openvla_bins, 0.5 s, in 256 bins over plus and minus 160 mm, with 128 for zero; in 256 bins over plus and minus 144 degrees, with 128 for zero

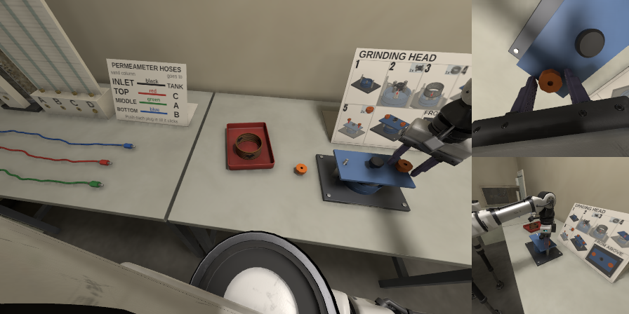R 448 23 482, 0 62 78, -72 -54 43, 46. Base. Camera 490, 0 -62 -78

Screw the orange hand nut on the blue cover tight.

128 128 128 128 132 133 0 128 128 128
